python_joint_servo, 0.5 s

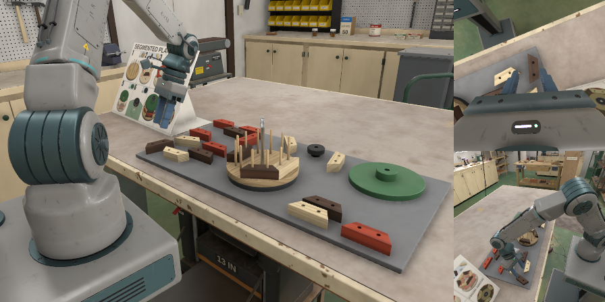R joints -52 37 -23 98 30 70 24, 403 320 101, -40 5 -91, 16 99 -1, 46. Torso joints 598. Base. Camera -54 -531 426, 58 70 -41, 76 -65 -4
arm.servo_j([-0.906, 0.650, -0.397, 1.707, 0.523, 1.228, 0.423])
arm.gripper.move(0.046)
torso.move(0.598)
base.move(0.000, 0.000, 0.000)

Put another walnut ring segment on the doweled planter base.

arm.servo_j([-0.915, 0.669, -0.382, 1.711, 0.549, 1.193, 0.437])
base.move(0.000, 0.000, -0.001)
